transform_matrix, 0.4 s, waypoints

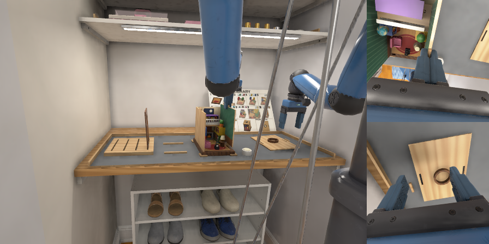R 522 -321 119, 8 0 -100, 0 100 0, 76. L 556 -15 208, 9 0 -100, -2 -100 0, 4. Base. Camera -286 322 328, 96 -15 -22, -15 -99 2
right matrix: -0.997 -0.003 0.083 0.522 -0.003 1.000 0.000 -0.321 -0.083 0.000 -0.997 0.119; gripper: 0.076
left matrix: 0.995 -0.018 0.094 0.556 -0.018 -1.000 -0.004 -0.015 0.094 0.002 -0.996 0.208; gripper: 0.004
base: 0.000 0.000 0.000

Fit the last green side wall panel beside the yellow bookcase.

right matrix: -0.996 -0.003 0.084 0.522 -0.003 1.000 0.000 -0.321 -0.084 0.000 -0.996 0.119; gripper: 0.075
left matrix: 0.995 -0.018 0.094 0.556 -0.017 -1.000 -0.004 -0.015 0.094 0.002 -0.996 0.205; gripper: 0.002
